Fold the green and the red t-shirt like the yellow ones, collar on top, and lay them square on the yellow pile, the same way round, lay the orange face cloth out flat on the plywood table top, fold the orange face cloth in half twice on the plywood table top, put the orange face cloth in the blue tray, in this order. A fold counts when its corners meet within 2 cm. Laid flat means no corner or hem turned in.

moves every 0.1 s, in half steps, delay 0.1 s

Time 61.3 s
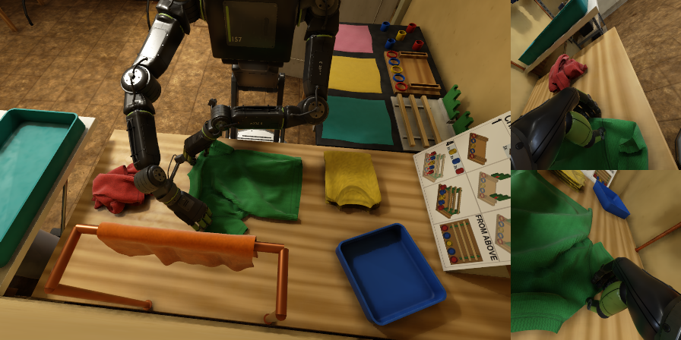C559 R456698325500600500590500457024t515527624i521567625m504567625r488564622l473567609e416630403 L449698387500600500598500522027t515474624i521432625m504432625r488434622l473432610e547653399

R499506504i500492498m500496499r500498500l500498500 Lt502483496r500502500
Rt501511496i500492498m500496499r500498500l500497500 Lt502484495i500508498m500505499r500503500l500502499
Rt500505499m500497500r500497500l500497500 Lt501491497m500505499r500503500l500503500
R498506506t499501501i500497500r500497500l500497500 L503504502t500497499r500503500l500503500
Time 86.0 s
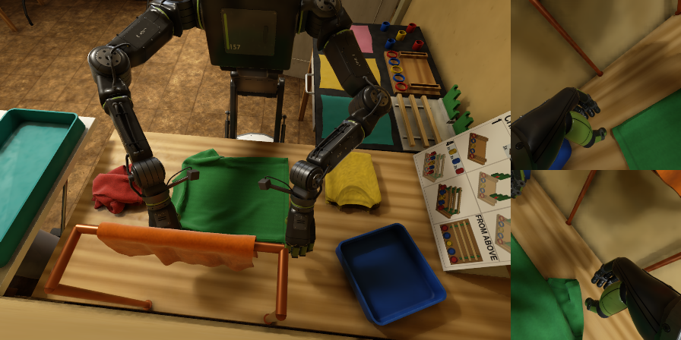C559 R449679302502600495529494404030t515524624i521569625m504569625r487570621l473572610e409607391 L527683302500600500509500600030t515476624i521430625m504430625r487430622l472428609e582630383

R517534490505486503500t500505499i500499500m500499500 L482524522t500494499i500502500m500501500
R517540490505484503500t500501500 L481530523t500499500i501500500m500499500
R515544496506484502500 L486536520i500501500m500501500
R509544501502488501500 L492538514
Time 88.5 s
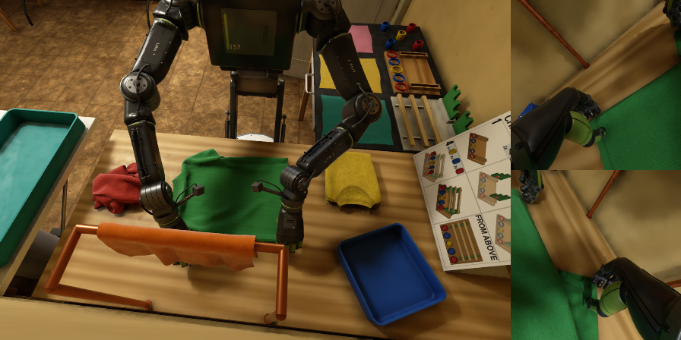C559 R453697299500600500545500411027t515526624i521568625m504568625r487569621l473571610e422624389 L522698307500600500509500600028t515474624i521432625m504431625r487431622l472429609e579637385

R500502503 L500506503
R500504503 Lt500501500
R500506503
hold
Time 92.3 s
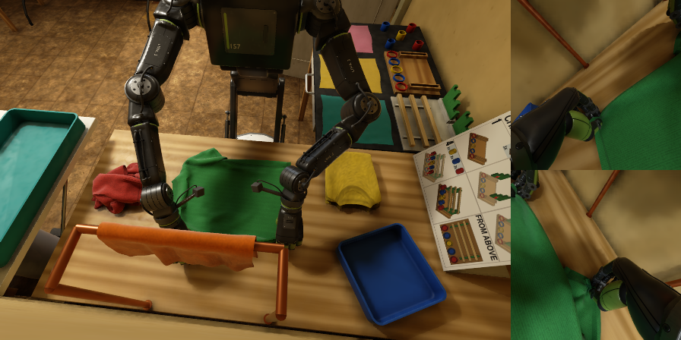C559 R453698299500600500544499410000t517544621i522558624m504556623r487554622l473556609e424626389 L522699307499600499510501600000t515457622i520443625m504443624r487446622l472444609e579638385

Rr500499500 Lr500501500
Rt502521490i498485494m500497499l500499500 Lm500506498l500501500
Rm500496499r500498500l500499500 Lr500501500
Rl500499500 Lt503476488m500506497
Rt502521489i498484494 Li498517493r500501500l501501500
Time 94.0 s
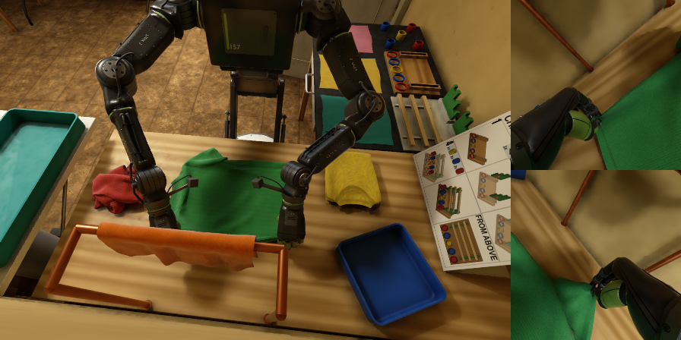C559 R446685296505597478527478406000t514548621i520559626m504549623r487550622l472551609e406614394 L522693307500600495510505599000t515456622i519442625m504446623r487448622l473446609e582636386

R483476496485516494500 L502490504487500501500
R486482495488512496500 L500492503492500501500
R491492499m500496498r500499500 L500496503496500502500
R497496500i494485493l500499500
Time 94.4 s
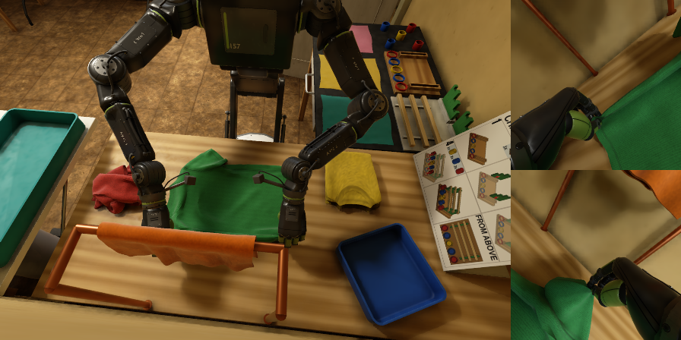C559 R443680294505594467516467407000t515552620i526553625m504551623r487549622l472551609e402617396 L523691307499599487510513599000t515456622i519442625m504446623r487448622l473446609e584637387

hold
Rt503510494i496492496
hold
hold
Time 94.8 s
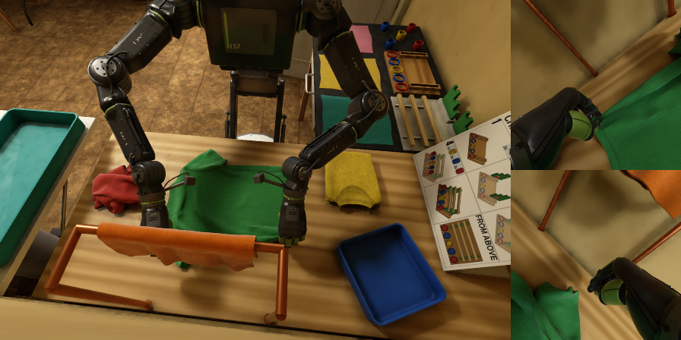C559 R442680294505594467516467407000t514559617i522547622m503550623r487549622l472550609e402616396 L523691307499599487510513599000t515456622i519442625m504446623r487448622l473446609e584637387

Ri498491496
Rt505509495r500502500l500503500
hold
Rm502495498
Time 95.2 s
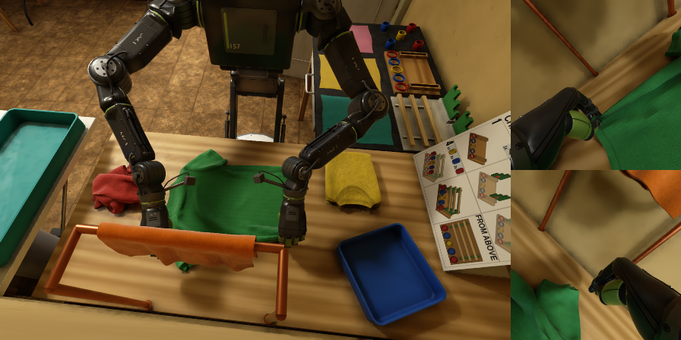C559 R442680294505594467516467407000t512559617i520547623m503550624r487549622l472551609e402616396 L523691307499599487510513599000t515456622i519442625m504446623r487448622l473446609e584637387

hold
hold
hold
hold
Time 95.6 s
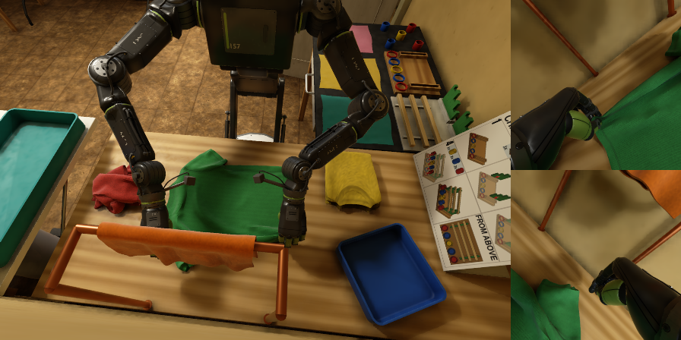C559 R442680294505594467516467407000t513559617i519547623m503551624r487550622l472553609e402616396 L523691307499599487510513599000t515456622i519442625m504446623r487448622l473446609e584637387

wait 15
L501496508 B503500500
L500498503 B500500500
hold
hold
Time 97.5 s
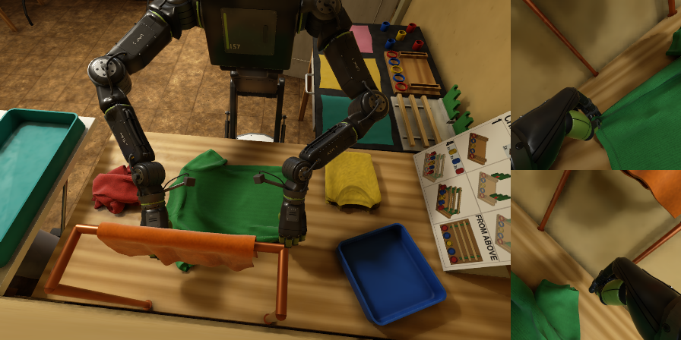C559 R442681294505594468516467407000t513559617i519547623m503551624r487550622l472553609e402617396 L523692307499599487510513599000t515456622i519442625m504446623r487448622l473446609e584637388

hold
hold
hold
hold
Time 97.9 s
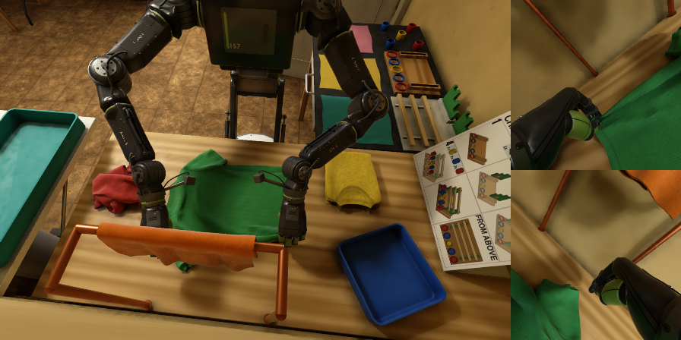C559 R442680294505594467516467407000t513559617i519547623m503551624r487550622l472553609e402616396 L523691307499599487510513599000t515456622i519442625m504446623r487448622l473446609e584637388

hold
L500496503
hold
hold
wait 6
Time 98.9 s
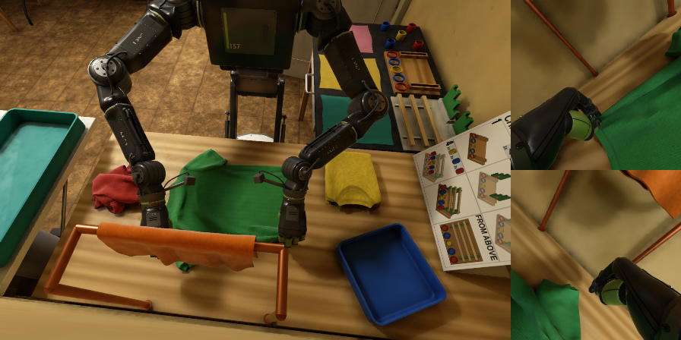C559 R442680294505594467516467407000t513559617i519547623m503551624r487550622l472553609e402616396 L523691307499599487510513599000t515456622i519442625m504446623r487448622l473446609e584637387

hold
hold
hold
hold
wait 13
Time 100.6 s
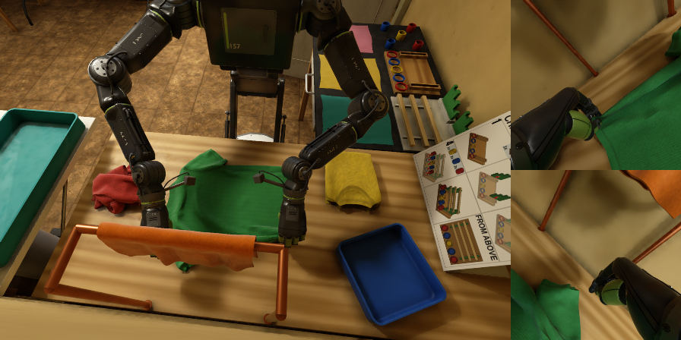C559 R442680294505594467516467407000t513559617i519547623m503551624r487550622l472553609e402616396 L523691307499599487510513599000t515456622i519442625m504446623r487448622l473446609e584637387

hold
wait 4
R503502507504496501500
R505508511510490503500t505504498i500494497m501496498r500502500l500501500
R508512513517486504500t503488504i501506501m501504500r500508500l500507501e523468485
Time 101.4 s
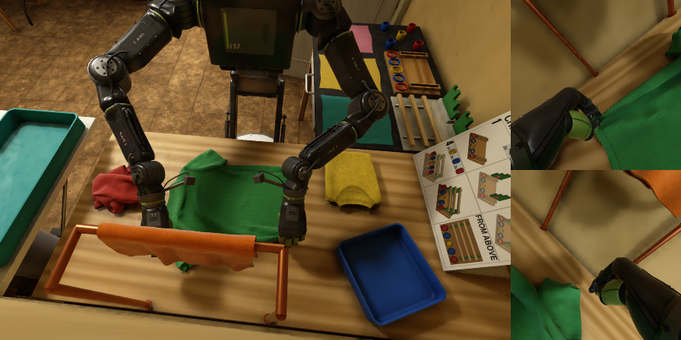C559 R443682295506596471520471406000t513559617i520547623m503551624r487551622l472553609e403614395 L523691307499599487510513599000t515456622i519442625m504446623r487448622l473446609e584637387

R510516517519484504500t503480507i501509503m501505501r500506500l500505500e526476484
R509516519520484507500t502470507i501520503m500517502r500517501l500512500e524490487
R510516520521482508500t502475509i501515504m500508502r500503500l500504500
R510516520520484507500t501470508i501521503m500518502r500512500l500510500
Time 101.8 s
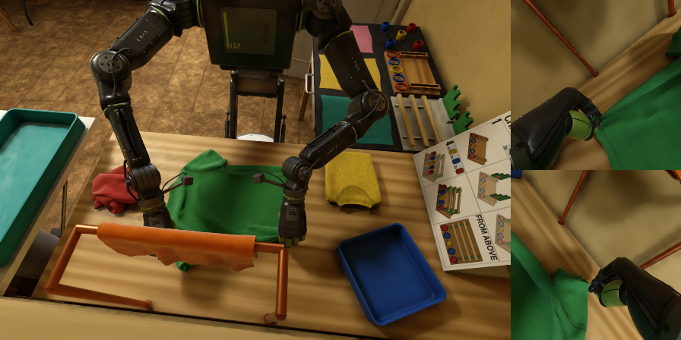C559 R444686298504599487532486406000t514558615i521548621m503554623r487564622l472563609e408611392 L523691307499599487510513599000t515456622i519442625m504446623r487448622l473446609e584636388

R510510517515486503500t500464509m500514502r500508499l500510500
R505504511
R503500507502498501500t500467510i500519506m501511502r500505500l501507500
Rt502487503i499510502m501506501r500502500
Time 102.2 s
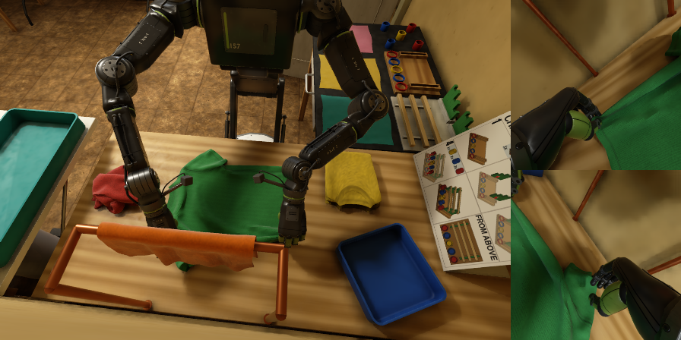C559 R446688301503600494538493408027t513525623i522566625m503568625r487572622l472573609e409614392 L523691307499599487510513599000t515456622i519442625m504446623r487448622l473446609e584637388

Rt502496501
hold
hold
L500498503
L500498507 B502500500
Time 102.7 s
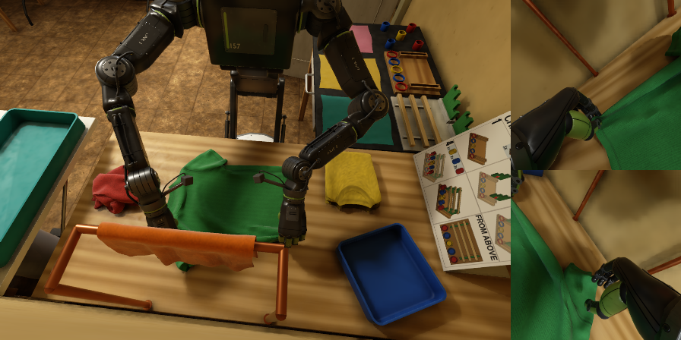C559 R446688301502600493538493408035t515522624i521572626m504572625r487573622l473575609e409614392 L523691307499599487510513599000t515456622i519442625m504446623r487448622l473446609e584636388

L500498514 B505500500
L502498518 B508500500
L502500521 B511500500
L501498523 B512500500
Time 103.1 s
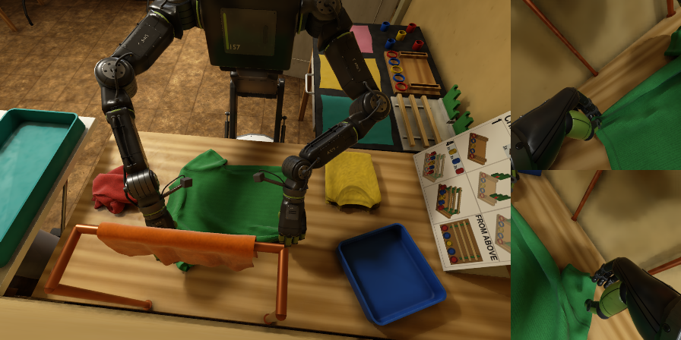C559 R445688297502600493538493408035t515522624i521572626m504572625r487573622l473575609e409614389 L523691308499599487510513599000t515456622i519442625m504446623r487448622l473446609e586637386

L503498524 B512500500
L502498521 B510500500
L501496516 B506500500
hold
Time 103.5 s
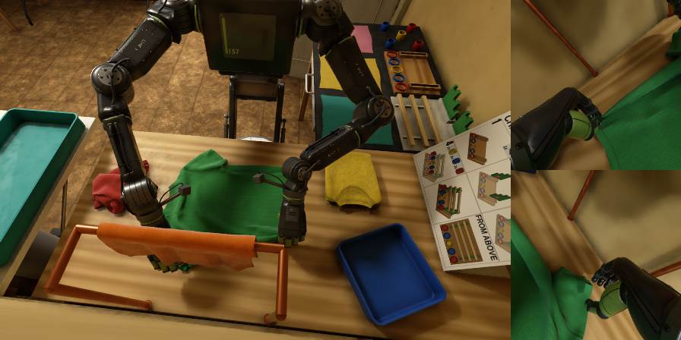C559 R445688293503600494538493408035t515522624i521572626m504572625r487573622l473575609e408614385 L523691307499599487510513599000t515456622i519442625m504446623r487448622l473446609e588638383

hold
hold
hold
hold
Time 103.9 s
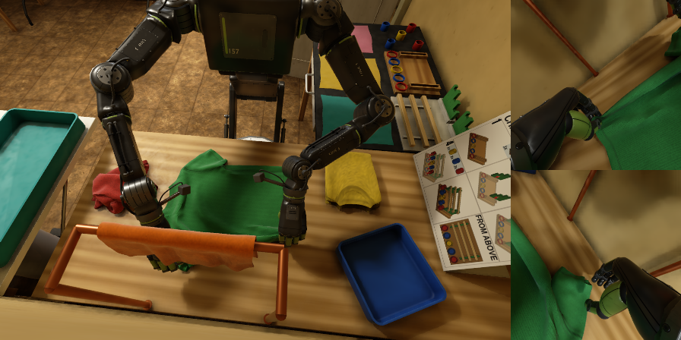C559 R445687293502600493538493408035t515522624i521572626m504572625r487573622l473575609e408614385 L523691307499599487510513599000t515456622i519442625m504446623r487448622l473446609e588638383

hold
hold
hold
hold
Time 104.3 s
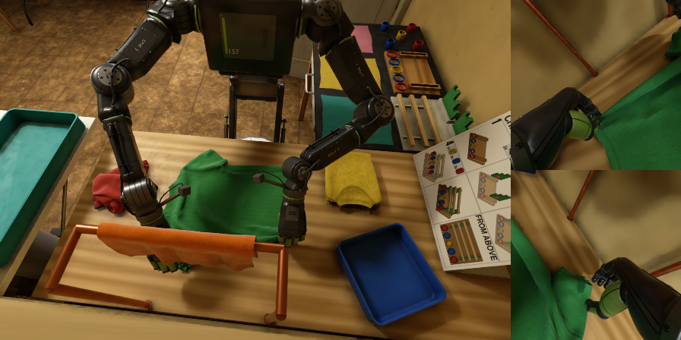C559 R445688293502600494538493408035t515522624i521572626m504572625r487573622l473575609e408614385 L523691307499599487510513599000t515456622i519442625m504446623r487448622l473446609e588638383

L500498503
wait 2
R502502504
R502510504502498501500
R500520503506496502500
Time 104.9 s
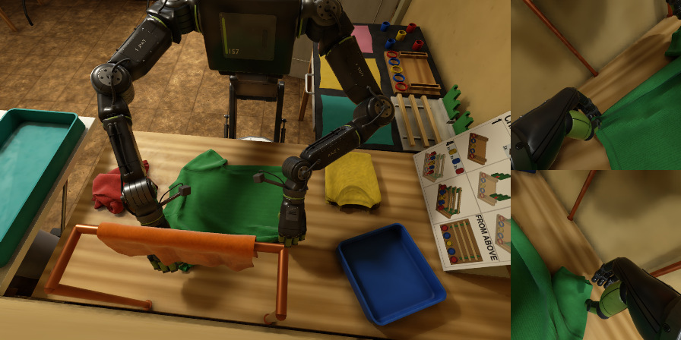C559 R445689293502600494539494408035t515522624i521572626m504572625r487573622l473575609e409615385 L523691307499599487510513599000t515456622i519442625m504446623r487448622l473446609e588638383

R502528501508496503500
R502530501508496503500
R503524502505496503500
R500512503
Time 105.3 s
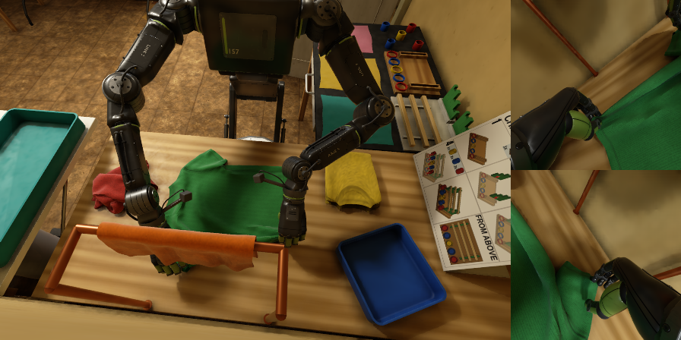C559 R445695293500600500542500409035t515522624i521572626m504572625r487573622l473575609e415621383 L523691307499599487510513599000t515456622i519442625m504446623r487448622l473446609e588638383

R499502504
R499498504
hold
hold
hold
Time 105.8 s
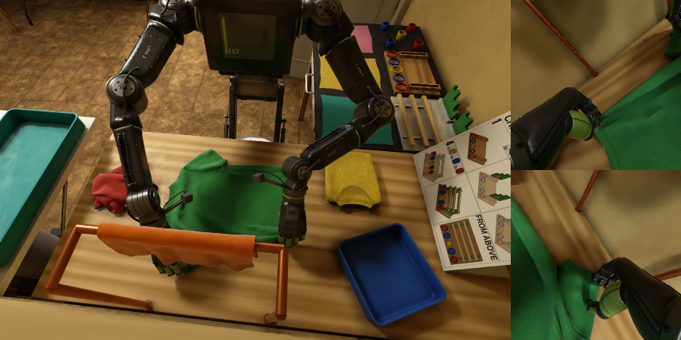C559 R445696293500600499542500409035t515522624i521572626m504572625r487573622l473575609e415621383 L523691307499599487510513599000t515456622i519442625m504446623r487448622l473446609e588638383

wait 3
R502498504
R502500504
R499504504
R499504504
R500504503
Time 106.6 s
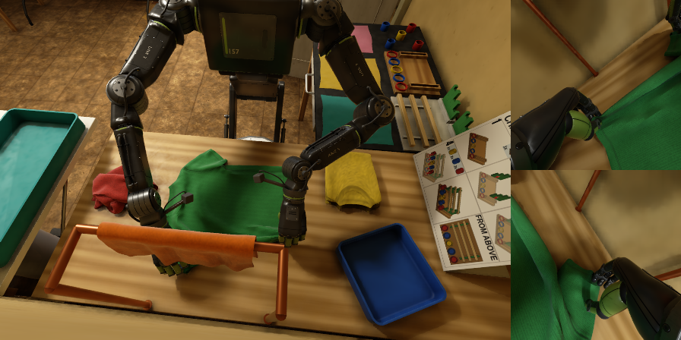C559 R445697293500600499542500409035t515522624i521572626m504572625r487573622l473575609e415622383 L523691307499599487510513599000t515456622i519442625m504446623r487448622l473446609e588638383

R500504503
R499504504
R501504506
R501504506
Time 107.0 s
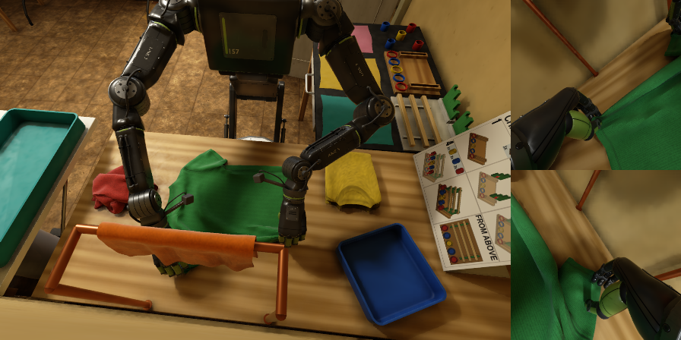C559 R445698293500600499542499409036t515522624i521572626m504572625r487573622l473575609e416623383 L523691307499599487510513599000t515456622i519442625m504446623r487448622l473446609e588638383

hold
R499506504
Rm500501500
Ri501501500
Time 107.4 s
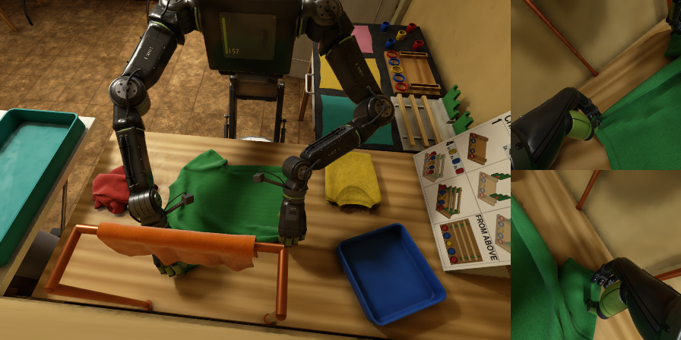C559 R446698293500600499542499409036t515521624i521572626m504572625r487573622l473575609e416623383 L523691307499599487510513599000t515456622i519442625m504446623r487448622l473446609e588638383

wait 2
Rt500501500i500499500r500495500l500495500
Rt500507499i500496499m500499500r500494500l500494500
R501504506t501513498i499493499m500497500
Rt501516496i499492498m500496499
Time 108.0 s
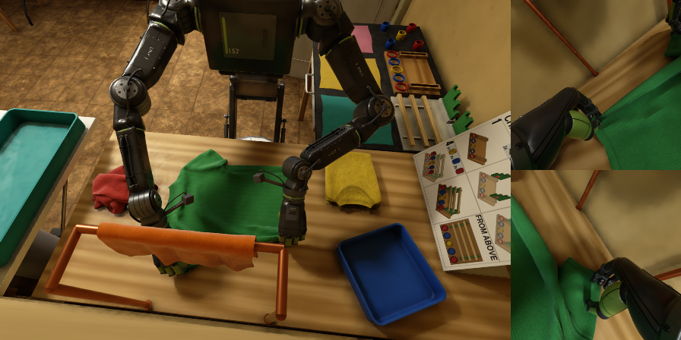C559 R445698293500600499542499409033t515523624i521570625m504572625r487568622l473570609e416623383 L523691307499599487510513599000t515456622i519442625m504446623r487448622l473446609e588638383

R499504504t501517496i499491499m500495499r500498500l500498500
Rt501513496i500492498m500495499r500497500l500497500
Rt500506499i500495499r500497500l500497500
R498504506t500500501i500498500m500497500r500496500l500496500
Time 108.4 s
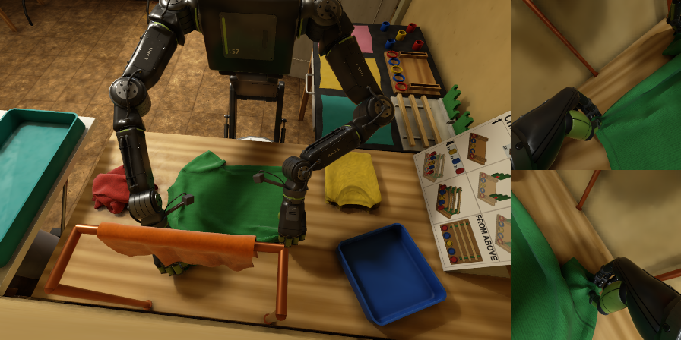C559 R446699293500600499542499409007t516541620i520561623m504566624r487565622l473567609e416623383 L523691307499599487510513599000t515456622i519442625m504446623r487448622l473446609e588638383

Rt499495502i500500501m500499501
R499504504t499494502i500501501r500497500l500497500
Rt499494502l500498500
R498506506t499494502i500503501r501500500l499500500
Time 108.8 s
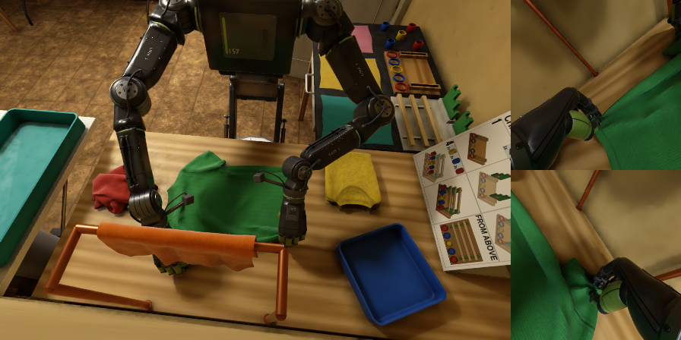C559 R446699293500600499542499409010t516538622i520560624m504564624r487562622l473564609e417624383 L523691307499599487510513599000t515456622i519442625m504446623r487448622l473446609e588638383

Rt499493502i501505501m500502501
Rt500498501i500502501m500501501r500499500l500499500
Rt500503499i500499500m500500501
Rt501507498i500497500m500499500
Rt501511497i500495499m500498500
Rt502515495i500492498m500496499
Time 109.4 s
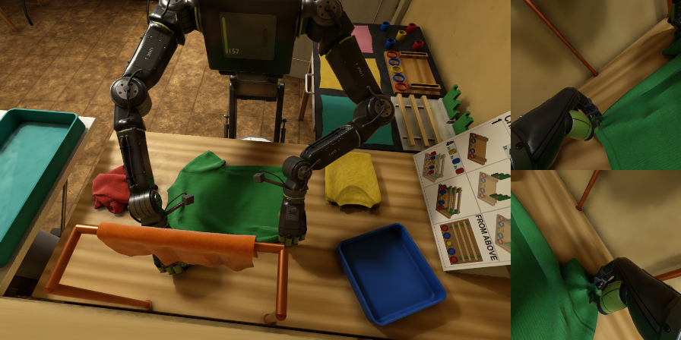C559 R446698293500600499542499409008t516539622i521560624m504563624r487560622l472562609e417624383 L523691307499599487510513599000t515456622i519442625m504446623r487448622l473446609e588638383

Rt502517494i500490497m500495499r500499500l500499500
Rt502516492i500489496m500494498r500498500l500498500
Rt502517492i499488496m500494498
Rr500498500l500498500
Rt502517492i499487496
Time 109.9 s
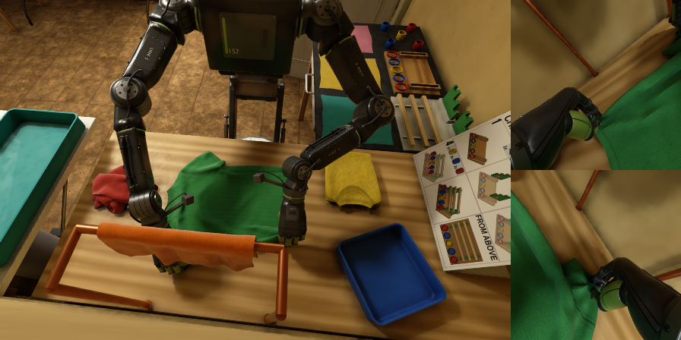C559 R446698293500600499542499409000t516545621i521559624m504560624r487558622l472559609e417624383 L523691307499599487510513599000t515456622i519442625m504446623r487448622l473446609e588638383

Rt502518491i499486495m501494498r500498500l500498500
R498506506
Rt502519491r500498500
Rm500494498
Ri500485495
Rl500499500
Rm500493498
R498506506t503520490r500499500
Ri500485494l500499500
Ri500484494m500493497
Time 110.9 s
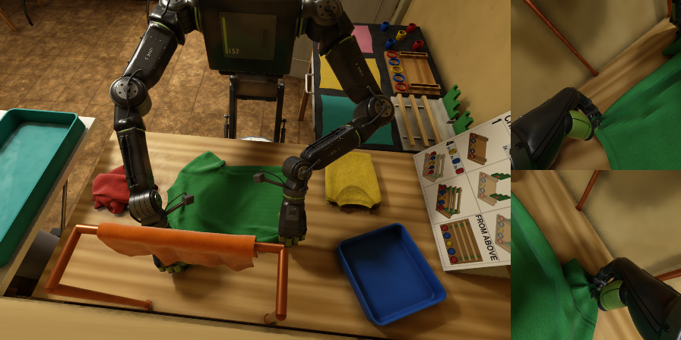C559 R446698293500600499542499409000t517544621i522558625m504559624r487555622l472557609e416624383 L523691307499599487510513599000t515456622i519442625m504446623r487448622l473446609e588638383

Rt502521490
hold
R500502507r500499500 L499496502
R497494508502502501500m501492497l500499500
R495480507500504500500t502521489 L499492502
R497462505497508498500 L499490502497500500500
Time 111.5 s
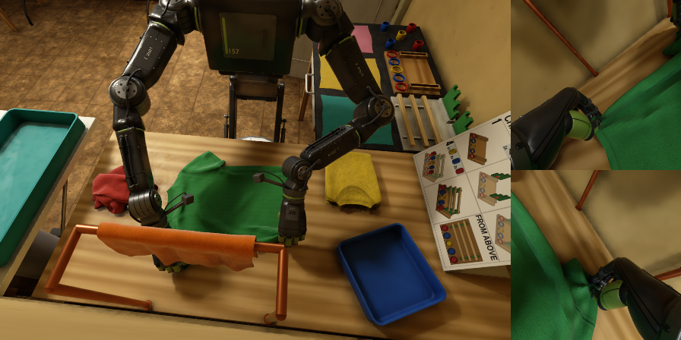C559 R445698293500600499541499409000t515546621i523558625m504558625r487554622l472556609e415622384 L523691307499599487510513599000t515456622i519442625m504446623r487448622l473446609e588638383

R495450507492512497500 L500488503
R496446512488516496500i497484494 L500490507497500500500
R497450515486518495500 L500488507497500500500
R499454522486518495500 L499488509496500502500
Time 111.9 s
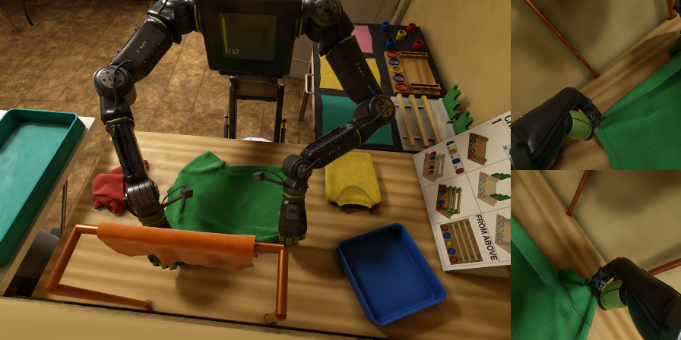C559 R444688294502600492532492405000t515546621i522558625m504558625r487554622l472555609e406610385 L523689308499599485510515598000t515456622i519442625m504446623r487448622l473446609e589637384

R500458527486518495500i499483493r500499500l501499500e462468519 L499488509494500501500e502500501
R502462536486518495500 L499492512494500501500
R501466540488518496500 L501492513494500501500
R503470541490516497500t504520490 L502492514493500500500
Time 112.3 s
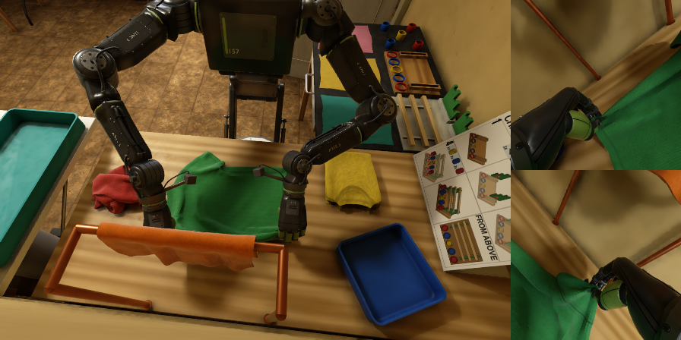C559 R445679300503598481518481404000t514546621i523557625m504559625r487553622l473555609e397606391 L522687309498598482509519598000t515456622i519442625m504446623r487448622l473446609e591638385

R504472542492512497500 L504492515493500500500
R503478547494510498500 L503494517494500501500
R504482550493510500500e475504521 L503496517494500501500
R504488550493508500500t504520490e480502518 L502496518494500501500
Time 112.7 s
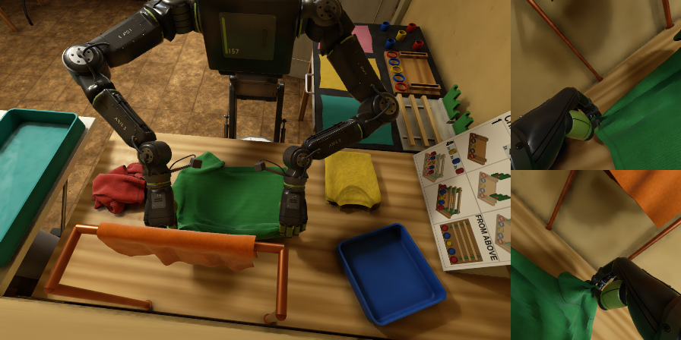C559 R445674309502597475509475404000t514547621i523557625m504559625r488553622l473555609e389608397 L523686312497597477509523597000t515456622i519442625m504446623r487448622l473446609e593639387

R504490550493506500500 L502496518493500500500
R503494551493506500500 L502496518493500500500
R504502550493506500500m501491496 L500500520493500500500
R505512548493506500500 L500504520494500501500
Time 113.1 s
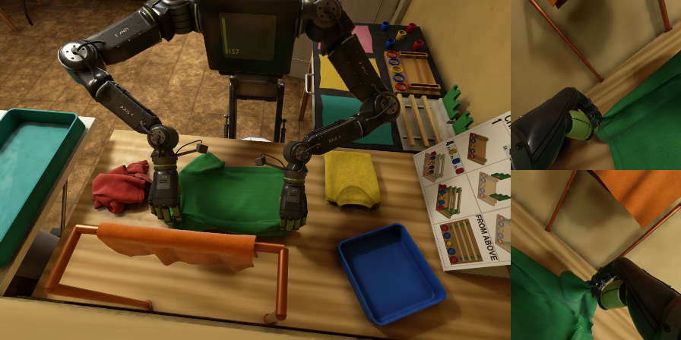C559 R446672320501595469504469405000t514547621i523557625m504559625r488553622l473555609e385610402 L523685316497596472509528595000t515456622i519442625m504446623r487448622l473446609e595640390

R505522545493504500500 L502508518494500501500
R504526540494504498500 L501506516493500500500
R502530538496504499500 L501508516494500501500
R503534537494502501500e501524506 L501510516494500501500
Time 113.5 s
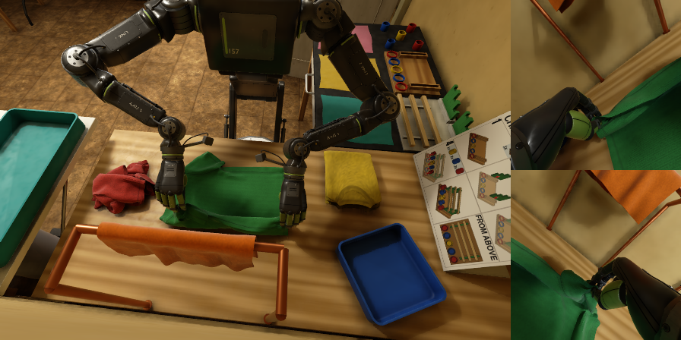C559 R447677328501593464500464407000t514547621i523557625m505559625r488553622l473555609e383617405 L523687319497594467509533594000t515456622i519442625m504446623r487448622l473446609e597642392

R504536535 L503512517494500501500
R505536531497500500500 L503512517
R503536527497500500500 L502510514497500500500
R500528520 L500508510497500500500
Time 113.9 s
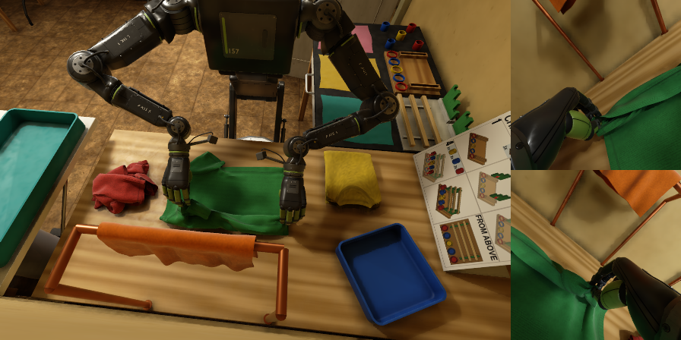C559 R448685335500592461500461408000t514547621i523557625m505559625r488553622l473555609e383622407 L524690322496593464509536593000t515456622i519442625m504446623r487448622l473446609e598644395

R501518513498500499500 L500504507497500500500
R501508506
hold
L502498501
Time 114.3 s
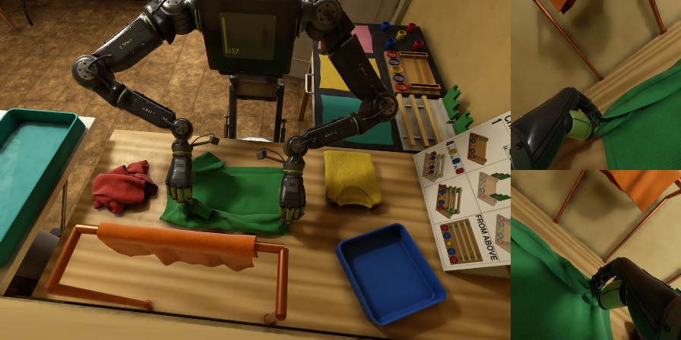C559 R448689337500592461499461408000t514547621i523557625m505559625r488553622l473555609e383624407 L524691323496593463509537592000t515456622i519442625m504446623r487448622l473446609e598645395

hold
hold
hold
R500498500
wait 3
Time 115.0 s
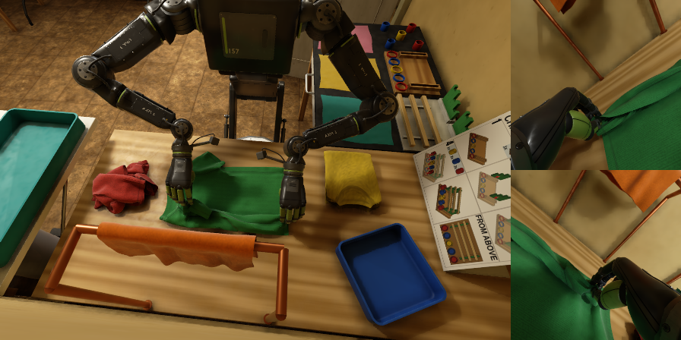C559 R448689337500592461499461408000t514547621i523557625m505559625r488553622l473555609e383624407 L524691323496593463509537592000t515456622i519442625m504446623r487448622l473446609e598645395

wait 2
R498490496 L500494500
R497480490 L501490498501500498500
R497472483502502501500 L501486496503500500500
R499468477504502501500e502472487 L500484493504500501500
R498466472504500501500e507470483 L501482491504500501500
